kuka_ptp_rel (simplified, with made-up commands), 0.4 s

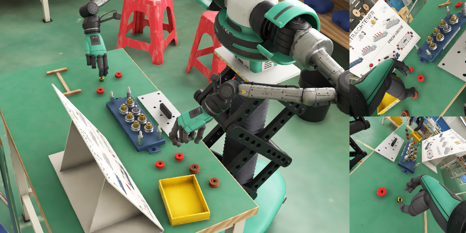R joints 78 71 -85 93 118 -61 -71, 472 -289 54, 0 0 -100, 18 98 0, 41, tips 15 18 125, 24 74 125, 7 75 125, -10 40 66, -21 39 60. L joints 102 90 -110 138 55 -48 40, 400 240 92, 0 0 -100, -94 34 0, 41, tips 15 -19 124, 23 -75 125, 6 -75 125, -10 -40 66, -21 -40 59. Torso joints 244. Base. Camera 997 1160 1053, -40 -67 -62, -88 48 5

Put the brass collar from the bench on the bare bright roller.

R: PTP_REL {A1 -1.79, A2 -1.19, A3 -0.21, A4 -1.44, A5 -0.10, A6 1.48, A7 -1.33}
R: GRIP(32.2)
R: SET_thumb({thumb_x -0.1, thumb_y 4.9, thumb_z 0.0})
R: SET_index({index_x 0.0, index_y -5.1, index_z 0.0})
R: SET_middle({middle_x 0.0, middle_y -5.1, middle_z 0.0})
L: PTP_REL {A1 0.00, A2 -0.09, A3 -0.01, A4 -0.06, A5 -0.01, A6 0.00, A7 0.04}
L: GRIP(41.4)
